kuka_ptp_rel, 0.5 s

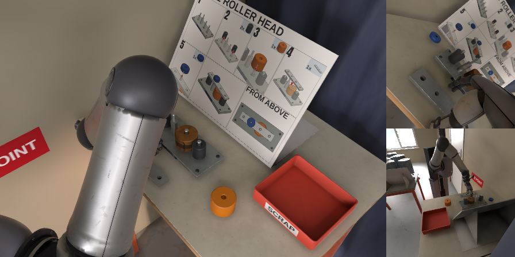R joints 142 10 32 126 -99 -54 136, 440 -77 14, 0 0 -100, 84 -55 0, 69, tips 12 -2 104, 20 80 106, 6 80 105, -8 34 55. Torso joints 665. Base. Camera -60 -356 747, 64 19 -75, 28 -96 0

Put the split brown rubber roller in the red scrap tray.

PTP_REL {A1 8.26, A2 6.01, A3 -0.08, A4 -0.92, A5 8.44, A6 -1.02, A7 -13.64}
